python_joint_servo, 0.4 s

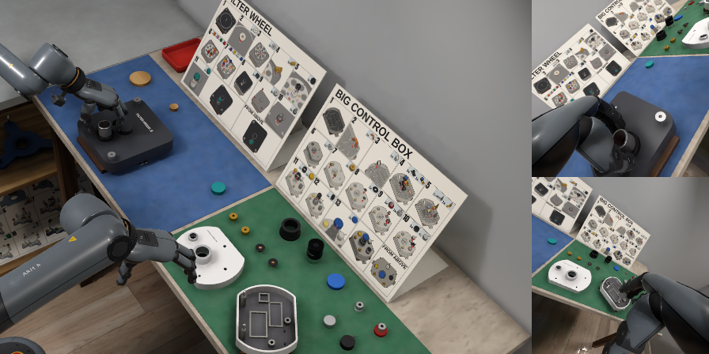R joints 77 120 -63 120 -78 61 -156, 465 -317 1095, 0 0 -100, 100 0 0, 96, tips 17 -13 122, 29 106 123, 6 107 125, -18 107 121. L joints 36 107 -46 144 57 -51 67, 481 260 949, -1 0 -100, -100 6 1, 42, tips 17 -17 124, 26 -76 125, 6 -76 124, -13 -40 66. Torso joints 597. Base. Camera 291 -1117 2180, 30 64 -71, 93 -35 8
right.servo_j([1.338, 2.098, -1.092, 2.096, -1.363, 1.059, -2.719])
right.gripper.move(0.096)
right.move_thumb(0.017, -0.013, 0.122)
right.move_index(0.029, 0.106, 0.123)
right.move_middle(0.006, 0.107, 0.125)
right.move_ring(-0.018, 0.107, 0.121)
left.servo_j([0.626, 1.860, -0.799, 2.513, 0.989, -0.882, 1.168])
left.gripper.move(0.042)
left.move_thumb(0.017, -0.017, 0.124)
left.move_index(0.026, -0.076, 0.125)
left.move_middle(0.006, -0.076, 0.124)
left.move_ring(-0.013, -0.040, 0.066)
torso.move(0.597)
base.move(0.000, 0.000, 0.000)

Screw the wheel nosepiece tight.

right.servo_j([1.351, 2.097, -1.103, 2.095, -1.363, 1.063, -2.720])
left.servo_j([0.396, 1.583, -0.510, 2.511, 0.845, -1.340, 1.431])
left.gripper.move(0.043)
left.move_index(0.027, -0.077, 0.125)
torso.move(0.596)
